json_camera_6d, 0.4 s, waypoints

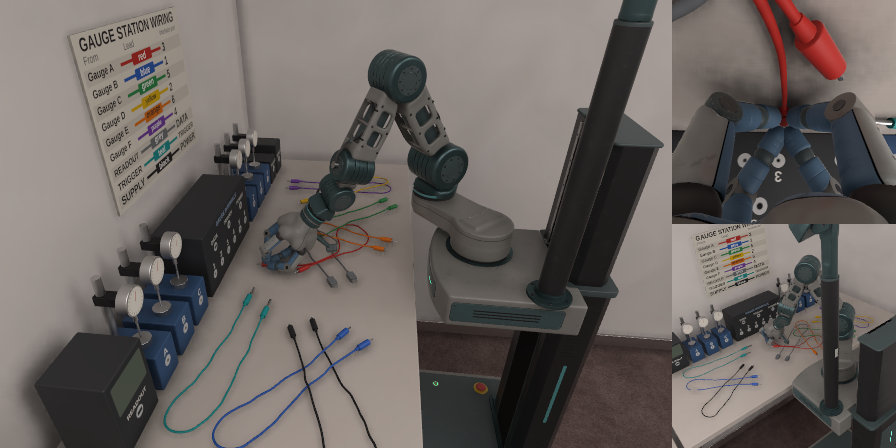R -171 91 1170, -67 63 39, -54 -4 -84, 7, tips 0 -16 154, 16 0 154, 0 9 151, -9 0 151. Base. Camera 1566, 0 -85 -52
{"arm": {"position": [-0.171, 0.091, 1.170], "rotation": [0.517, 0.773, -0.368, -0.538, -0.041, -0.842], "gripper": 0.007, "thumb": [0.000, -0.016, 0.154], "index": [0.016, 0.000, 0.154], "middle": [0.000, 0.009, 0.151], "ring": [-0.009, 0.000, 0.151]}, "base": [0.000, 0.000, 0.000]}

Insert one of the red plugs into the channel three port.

{"arm": {"position": [-0.174, 0.078, 1.161], "rotation": [0.512, 0.774, -0.373, -0.545, -0.043, -0.838], "gripper": 0.000, "thumb": [0.000, -0.002, 0.147], "index": [-0.007, 0.000, 0.140], "middle": [0.000, -0.005, 0.142], "ring": [0.005, 0.000, 0.142]}, "base": [0.000, 0.000, 0.000]}
